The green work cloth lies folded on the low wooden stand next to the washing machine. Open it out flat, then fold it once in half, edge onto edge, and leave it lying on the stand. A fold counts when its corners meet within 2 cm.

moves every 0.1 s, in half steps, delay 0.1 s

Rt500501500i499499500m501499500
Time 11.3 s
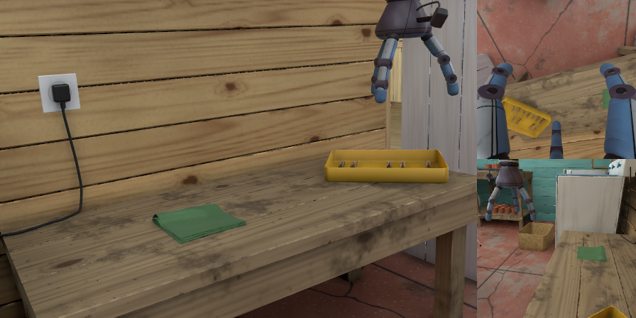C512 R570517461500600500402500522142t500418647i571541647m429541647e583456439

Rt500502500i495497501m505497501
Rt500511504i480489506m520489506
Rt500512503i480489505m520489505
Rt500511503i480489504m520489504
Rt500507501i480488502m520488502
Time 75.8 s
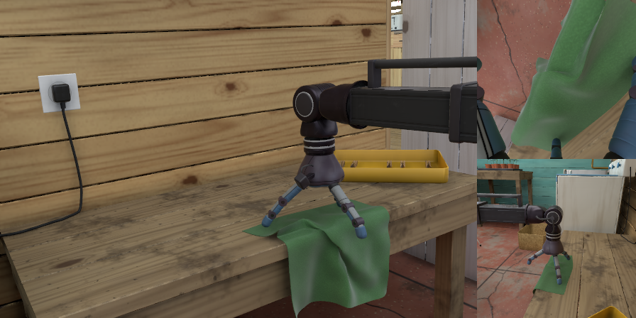C512 R536584475501600498451502587142t500391627i596555628m404555628e550522456

hold
hold
hold
Ri497497503m501499501
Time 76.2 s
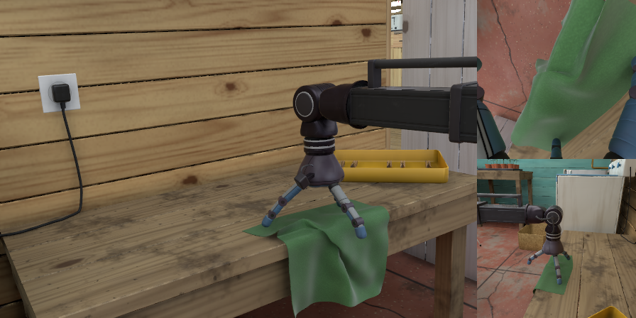C512 R536584475501600498451502587142t500391627i596555628m404555628e550522456

hold
Ri497498503
R508500485495498495500
R516500469495496495500
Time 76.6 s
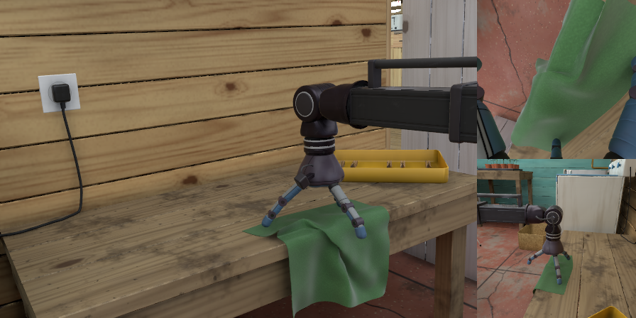C512 R536584474501600498451502587142t500391627i596555628m404556628e550522456

R525500454494494493500
R529500445495492495500m502498502
R531500444495492495500i496496504
R531500444495492495500
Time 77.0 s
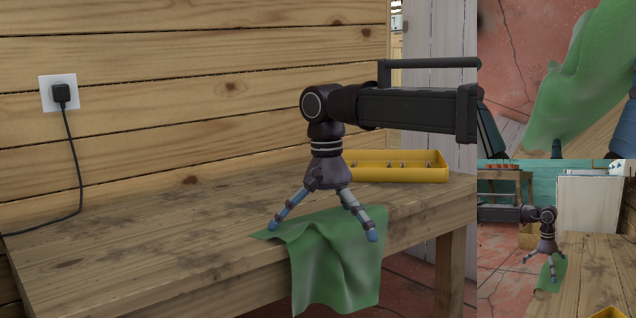C512 R539584468502600497449503586142t500391627i597556627m404556628e553522451

R525500456m502497502
R515500471i495495504
Ri495495505
Rm502497502
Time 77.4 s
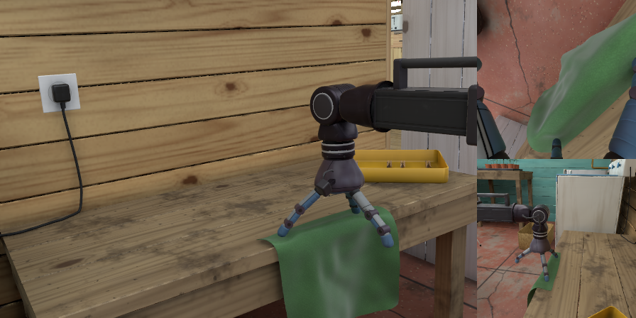C512 R543583461501600497447503585142t500391627i595556628m404556628e557522444

hold
Ri496495504
hold
hold
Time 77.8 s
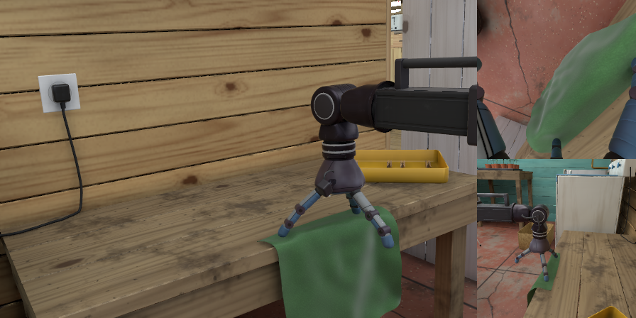C512 R543584461501600498447503585142t500391627i595556628m404556628e557522443

hold
Ri497494504m503497503
hold
hold
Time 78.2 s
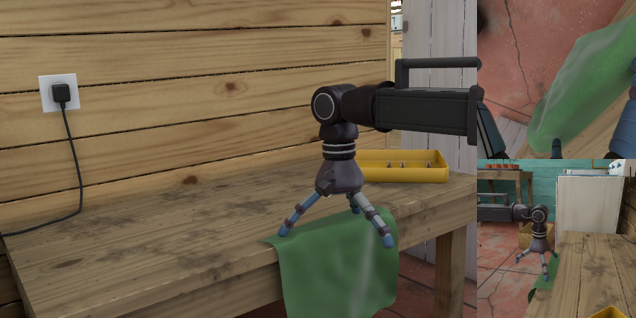C512 R543584461501600498447503585142t500391627i596556628m404556628e557522443

Rm503496503
hold
R497500503
R481500528i496495504
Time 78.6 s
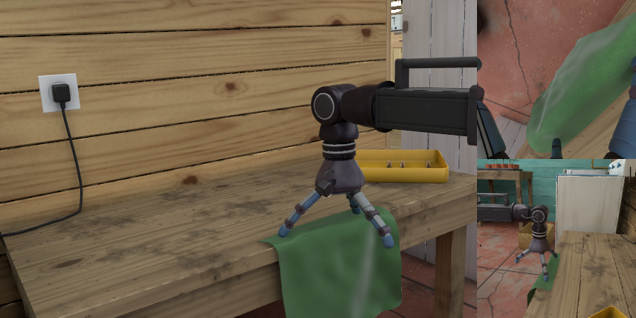C512 R543584461501600498447503585142t500391627i596555628m404555628e557522443

R462500552
R445502575
R438502585i495502503m503501502
R436502587i494503503m504503501
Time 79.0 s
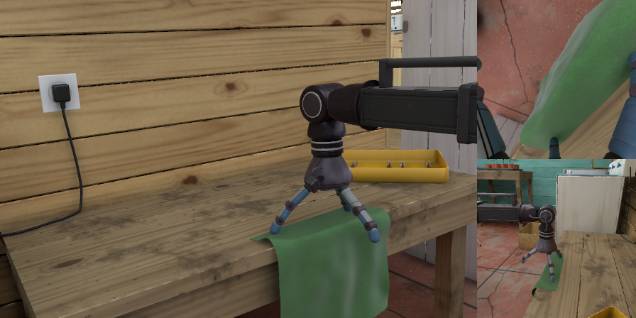C512 R537583469501600497446503584142t500391627i597549630m403550629e553522449

R436502587494500493500i494505502m504504501
R436502587i493505503m505504502
R437502589i494505503m504505501
R439504589i494505502m504504501
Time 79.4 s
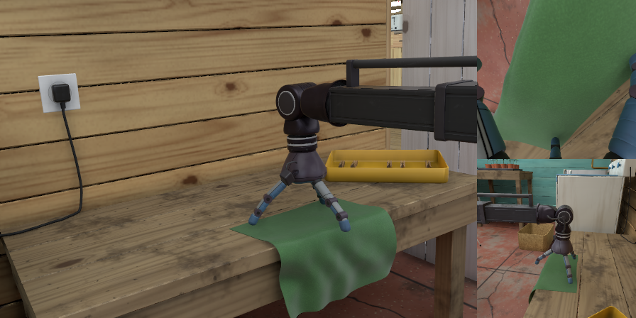C512 R528583483502600497446504584142t500391627i596553629m404553629e543522463

R438502587m504503501
R438502585i493501504
R438502587
R436502587
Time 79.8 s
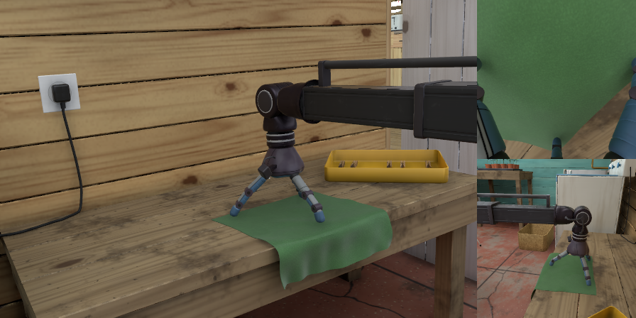C512 R518583496502600497446504584142t500391627i595556628m406556629e533522477

R436502587
R436502587i495500503m501502500
R443502580
R461502556m501501500
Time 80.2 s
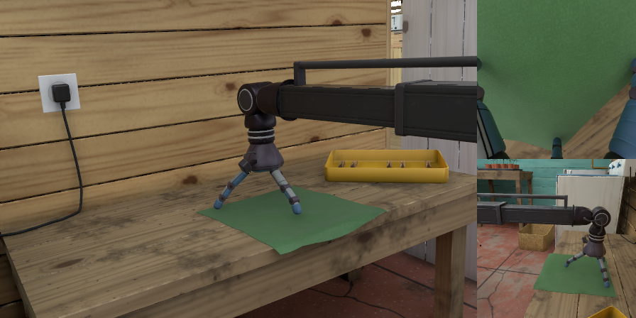C512 R509583510502600497446504584142t500391627i595556629m405556629e524522491

R479502530496500493500i496499503
hold
Rm501500501
Rm501500501
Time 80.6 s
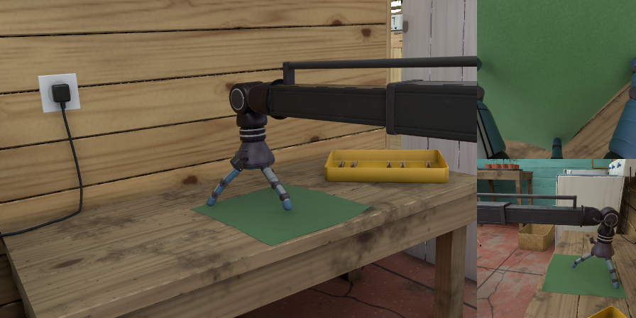C512 R505583515502600496446504584142t500391627i595555629m404557628e519522497

Ri496500503
R499496502m502499502e486494508
R499480502m502498502e486478508
R499460502i496499503e486460508
R498444501e488446507
R498440501i502500499m499500499e493442504
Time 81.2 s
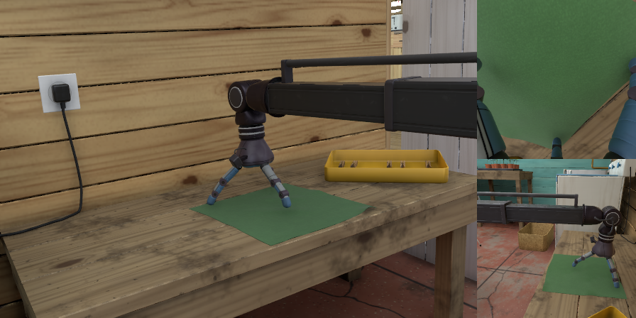C512 R505581515504600495446506584142t500391627i592556631m406555629e518520498

R498450501i504500498e496450501
R500468500i503500498e498468501
hold
hold
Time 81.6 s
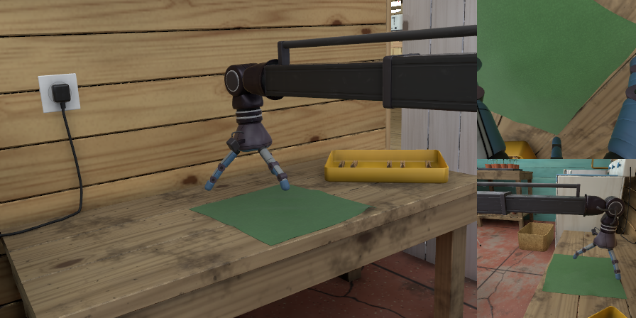C512 R505572515505600495446507584142t500391627i595555629m406555630e517511499

Ri501500499
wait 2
Rt500506506i494497505m504497504
Rt500508508m506496506
Rt500509507i494496505
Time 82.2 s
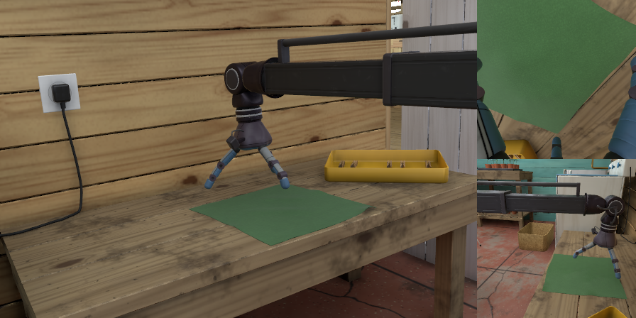C512 R505572515505600495446507584142t500392628i595555629m406554630e517511499

Rt500509507i494496505m507496505
Rt500509507i493496505m507496505
Rt500509506i493496505m507496505
Rt500510506i493496505m507496505
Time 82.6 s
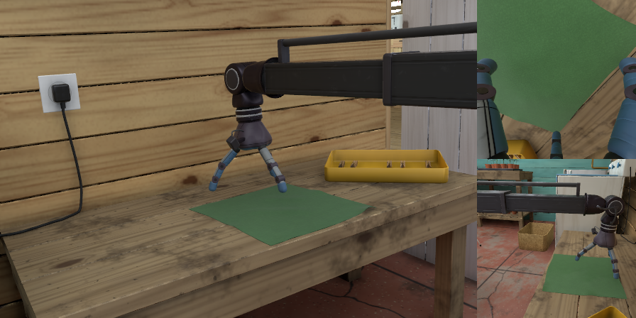C512 R505572515505600495446507584142t500404638i587550636m415549637e517511499

Rt500510505i493496504m507496504
Rt500510505i493496504m507496504
Rt500507504i493496504m507496504
Rt500505503i493496504m507496504
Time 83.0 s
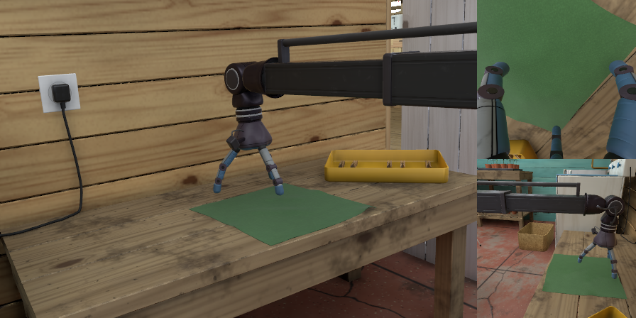C512 R505572515505600495446507584142t500416645i578545641m423545642e517511499

Ri493496503m507496503
Ri493496503m507496503
Ri493496503m507496503
R508500500501486502500t500502501i491495503m509495503
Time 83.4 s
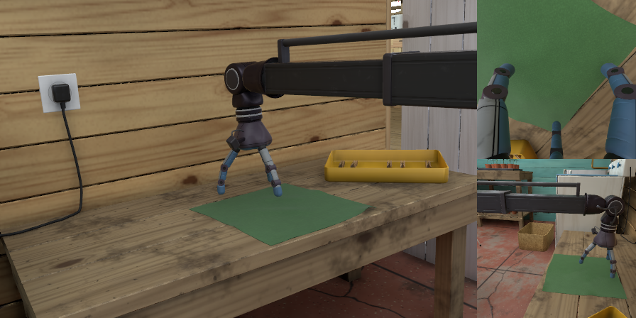C512 R505572515505600495446507584142t500421648i570540645m431540646e517511499

R522500498499462504500t500503501i491495503m509495503
R536500496497438505500i491495503m509495503
R542500495498426507500i491495502m509495502
R545500496500420506500t500502501i491495502m509495502
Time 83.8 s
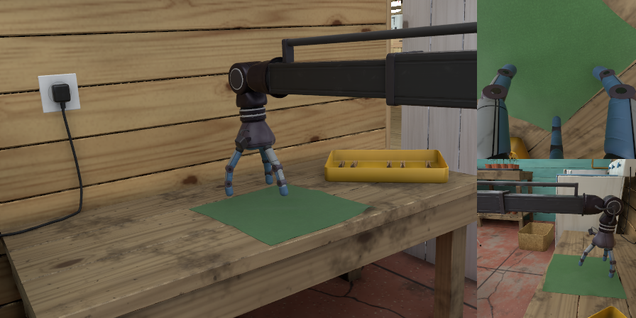C512 R508572515504600495433506574127t500424649i561535649m441534650e520511498

R547500496500420506500t500502500i491495501m509495501
R547500496500420506500i491495501m509495501
R547500496500420506500t500502500i491495501m509495501
R547500496502420506500t500504500i491495500m509495500
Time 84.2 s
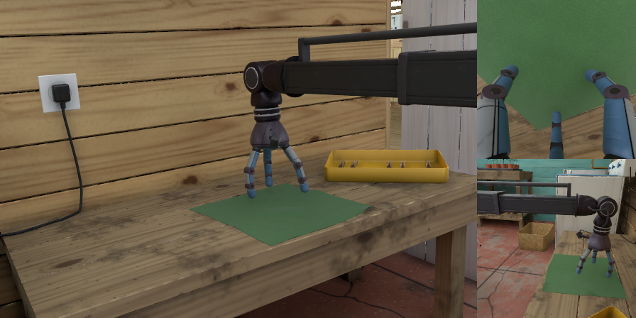C512 R515572514502600496407504537109t500426649i550529651m451529652e528511496

R547500496501418504500t500504501i491495500m509495500
R547500496501418504500t500504501i491495500m509495500
R547500496501418504500t500505500i492495500m509495499
R547500496501420504500t500504500i493496500m509495499
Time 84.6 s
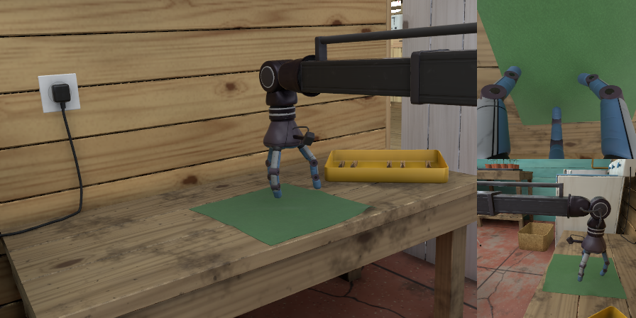C512 R523572514501600498400501491091t500430650i540523651m462523652e536511494

R547500496503420503500t500504500i493496500m509495499
R538500496503434503500t500506500i493496500m507495499
R524500498501458502500i493496500m507496499
Rt500505500i493496499m507496499
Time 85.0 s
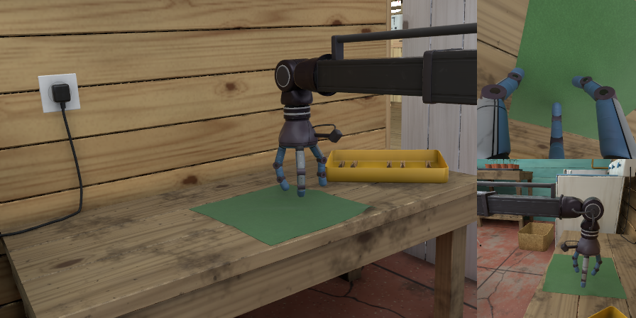C512 R530572513499600499414499449073t500436650i531518651m472517651e544511492

R502500499500494500500t500505499i493496499m506496499
Rt500505499i493496499m506496499
Rt500505499i494496499m506496499
Rt500505499i495497499
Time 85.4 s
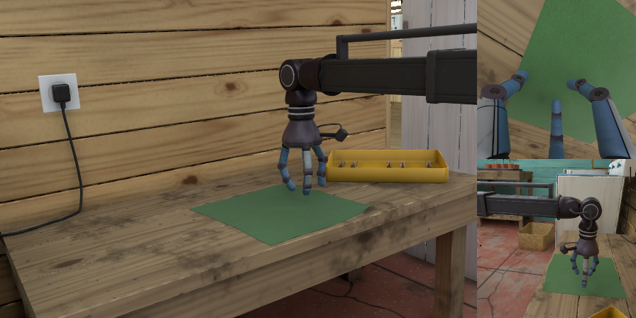C512 R532572513499600499419499442056t500443649i523513650m479512650e545511492

Rt500499501i505503502m495503502
Rt500488501i523513504m476514504
Rt500478500i541524501m458525501
Rt500479498i544525495m455526495
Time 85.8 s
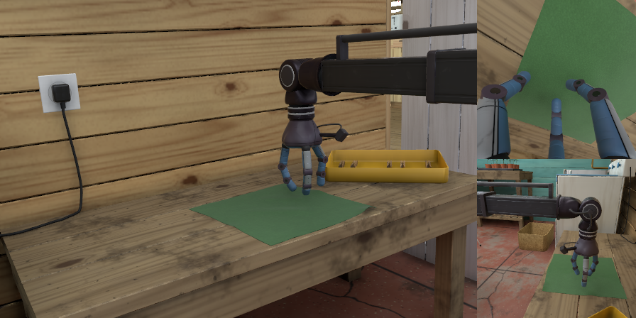C512 R532572513499600499419499442062t500442650i527515652m475514652e545511492

Rt500484497i531518493m467519493
Rt500491497
hold
Rm498501499
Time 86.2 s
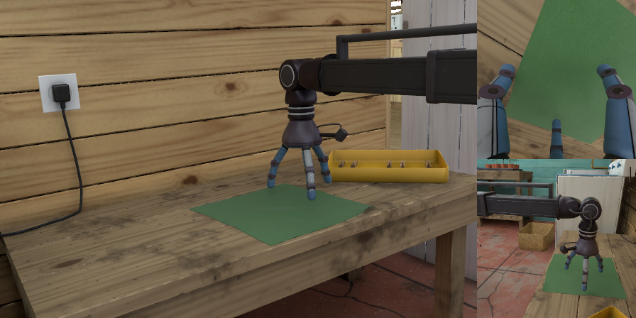C512 R532572513499600499419499442142t500420647i569540648m431540648e545511492

hold
Rt500500499i503502498m498501498
Rt500509503i493496503m508495503
Rt500509503i491495503m509495503
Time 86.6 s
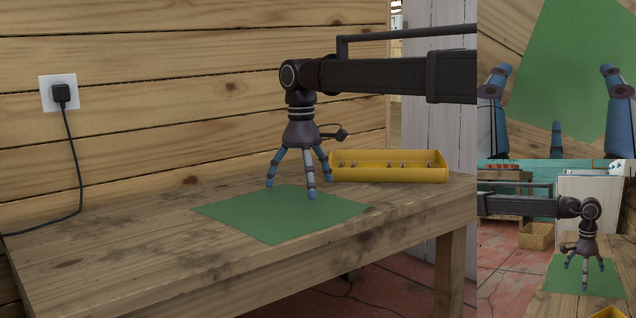C512 R532572513499600499419499442142t500418646i571541647m429541646e545511492

Rt500509503m509495503
Rt500505502i491495503m509495503
Rt500504501i491495502m509495502
Ri491495502m509495502
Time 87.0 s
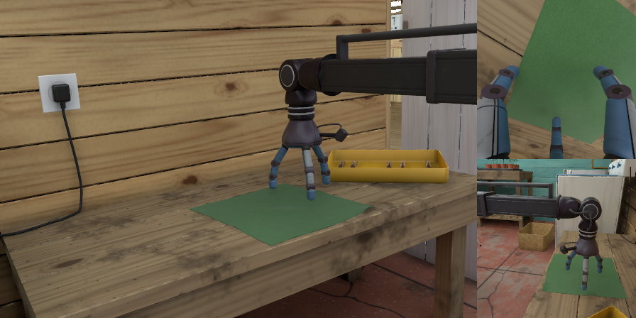C512 R532572513499600499419499442127t500428650i562536650m439535650e545511492

Rt500502500i491495502m509495502
Rt500503500i491495501m509495501
Rt500503500i491495501m509495501
Rt500503500i491495501m509495501
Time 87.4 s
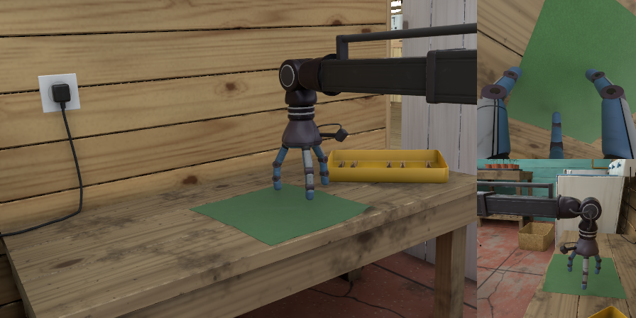C512 R532572513499600499419499442108t500431650i551530652m449529652e545511492

Rt500504500i491495500m509495500
Rt500504500i491495500m509495500
Rt500504500i491495500m509495500
Rt500505500i491495499m509495499
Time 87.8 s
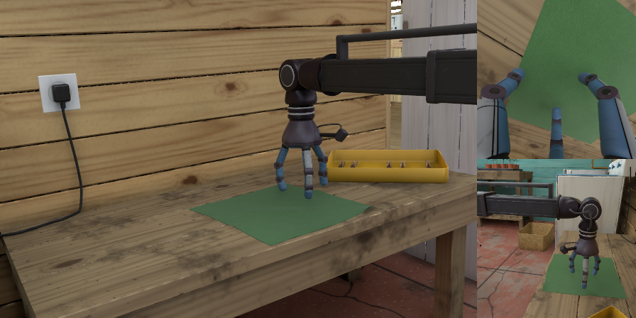C512 R532572513499600499419499442088t500436650i540523653m460523652e545511492

R500506500t500505500i491495499m509495499
R500518500t500505500i491495499m509495499e500518500
R500534500t500505499i491495498m508495498e500534500
R500542500t500504499i491495498m508495498e500542500
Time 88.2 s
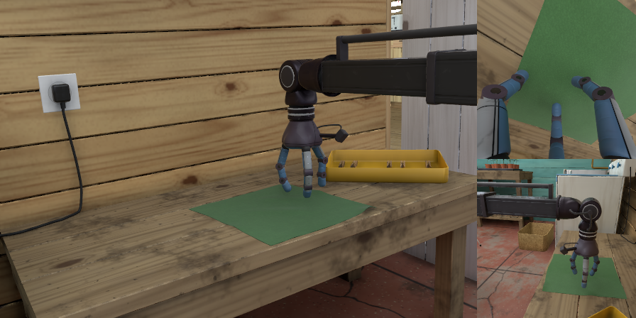C512 R532573513499600499419499442069t500442650i530518652m470517652e545512492

R500536500t500504499i492495498m508495498e500536500
Rt500505499i493496499
Rt500505499i494496499m506497500
Rt500505498i494497499m505498499
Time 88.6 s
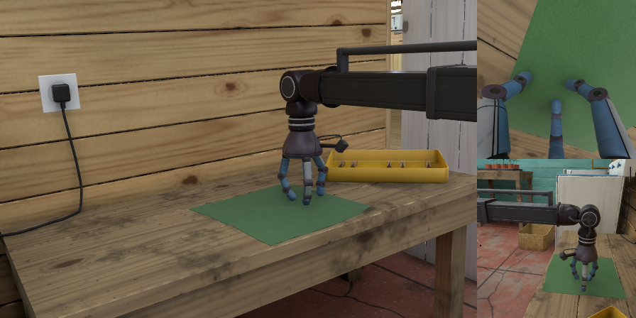C512 R531578512499600499419498442052t500447649i522512649m478512649e545517492

Rt500505498i495497499m505498499
Rt500505498i495497499m505498499
R501504504m505498500
Rt500501500i495498500
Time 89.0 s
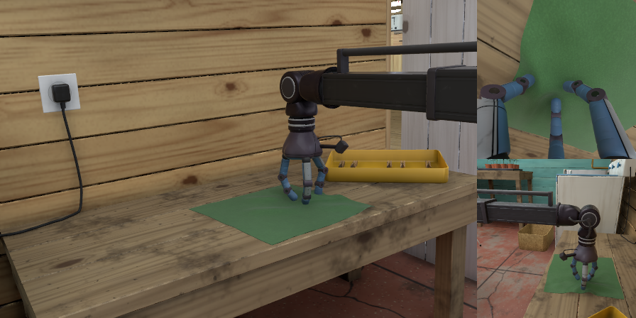C512 R531579512498600499419498442042t500454647i518510648m482510648e545517492

Ri495498500m505498500
R503502503
Ri494498499m506498499
R503502503
Ri494497499m506497499
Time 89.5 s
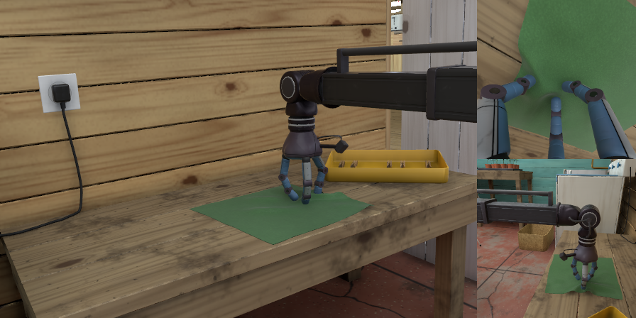C512 R531578512498600498419498442039t500455647i517509649m483509649e545517492

Ri494497499m506497499
R501500502i495497499m505498499
hold
hold
hold
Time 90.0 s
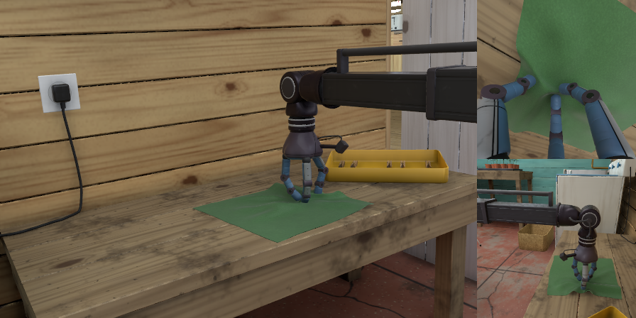C512 R531579513499600499419498442031t500455647i511506648m488505648e545517492

hold
Rt500515500i511507499m489508499
Rt500509500i525515497m475516498
Rt500503500i529517497m470519497
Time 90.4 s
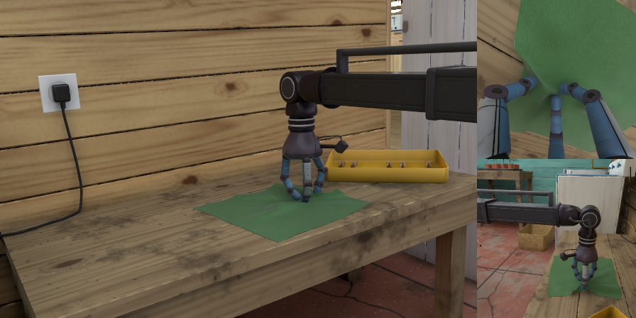C512 R532579513499600499419499442032t500462647i515509647m485508647e545517492

Ri517510499m483510499
Ri505503501m496502501
Rt500498500i498499501
Rt500505499i496497500m504497500
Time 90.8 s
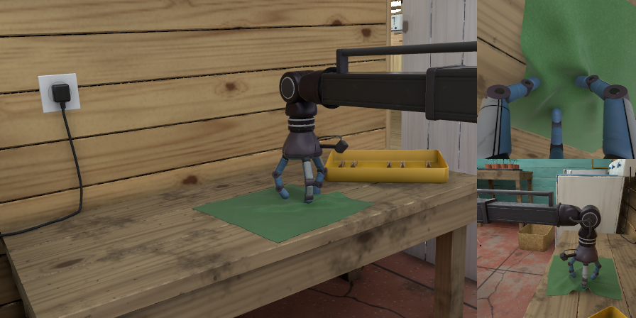C512 R532579513499600499419499442065t500461647i536521646m464521646e545517492

Rt500511498i489494498m510494498
Rt500514497i487492496m513492496
Rt500509498i491495498m509495498
Rt500490502i507504502m494504502
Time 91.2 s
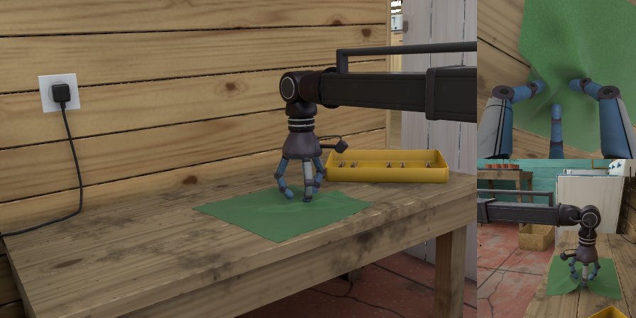C512 R531579513499600499419499442040t500473644i525514644m475514644e545517492

hold
hold
hold
Rt500499500
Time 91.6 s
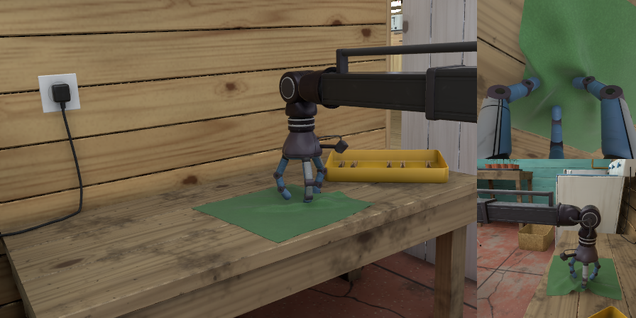C512 R531579513499600499419499442060t500461647i533519646m467519647e545517492

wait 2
R500496500
R500484500e500484500
R500470500e500470500
R500464500e500464500
R500472500e500472500
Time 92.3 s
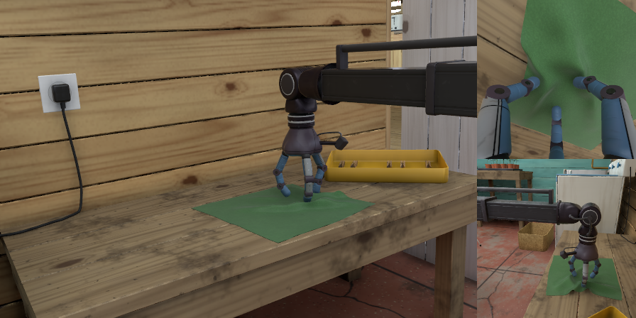C512 R531576513499600499419499442061t500461647i533519646m467519647e545515492

hold
hold
hold
Rt500494500i498499500m502498500
Ri497498501m503498501
